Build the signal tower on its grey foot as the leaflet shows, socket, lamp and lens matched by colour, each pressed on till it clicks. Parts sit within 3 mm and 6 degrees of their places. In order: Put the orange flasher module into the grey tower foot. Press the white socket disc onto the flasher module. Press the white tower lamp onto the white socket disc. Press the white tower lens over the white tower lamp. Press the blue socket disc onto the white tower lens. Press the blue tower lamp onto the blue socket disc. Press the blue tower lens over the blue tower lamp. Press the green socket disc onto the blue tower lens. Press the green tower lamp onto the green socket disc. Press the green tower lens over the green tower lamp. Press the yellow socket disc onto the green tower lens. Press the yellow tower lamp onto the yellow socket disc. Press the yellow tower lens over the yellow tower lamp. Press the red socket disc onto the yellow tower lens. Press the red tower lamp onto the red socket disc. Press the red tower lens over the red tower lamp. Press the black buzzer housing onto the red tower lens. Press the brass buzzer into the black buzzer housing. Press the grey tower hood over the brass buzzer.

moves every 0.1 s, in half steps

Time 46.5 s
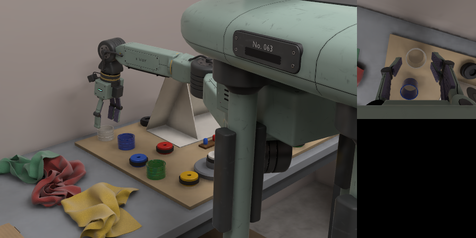C521 R436635608483598511554500584070e517583545

R499524502
R499544502
R500542500
R500526500
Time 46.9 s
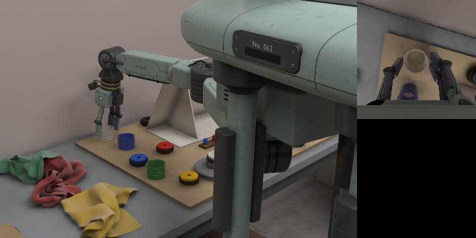C521 R436643608483598511554500584064e518587545

hold
R500502500
R500500500
hold
R500500500500500500481
hold
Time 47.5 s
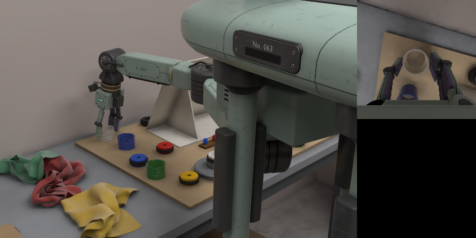C521 R436644608483598511554500584064e518587545

hold
hold
hold
hold
